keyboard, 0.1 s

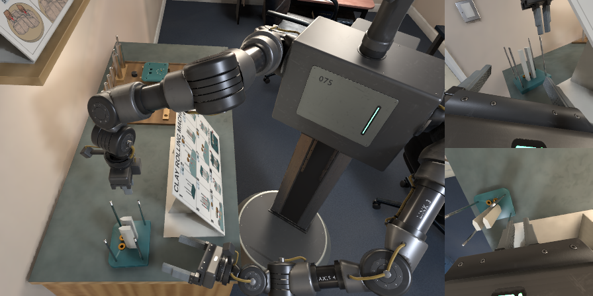R -212 739 459, -1 100 0, -8 0 100, 19. L -68 799 297, -95 0 30, 26 50 83, 110. Base. Camera 920, 5 77 64, 100 -7 0

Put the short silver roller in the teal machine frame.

R> a2 f1 w20 e1 z4
